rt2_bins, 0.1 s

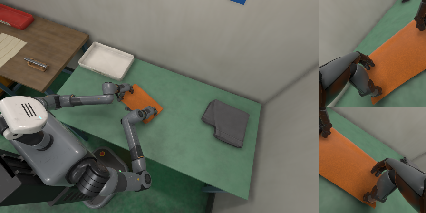R 538 -87 37, 3 0 -100, 100 -7 3, 65, tips 17 6 124, 27 87 124, 6 88 125, -16 88 121. L 555 132 38, 2 0 -100, -100 6 -2, 66, tips 17 -6 123, 27 -88 125, 6 -88 125, -16 -88 121. Base. Camera 178 -403 1162, 38 24 -90, 65 -75 8

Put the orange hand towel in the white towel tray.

0 129 128 126 128 128 128 79 128 128 128 128 128 128 128 128 128 128 128 128 129 128 126 128 128 128 80 128 128 128 128 128 128 128 128 128 128 128 128 128 128 128
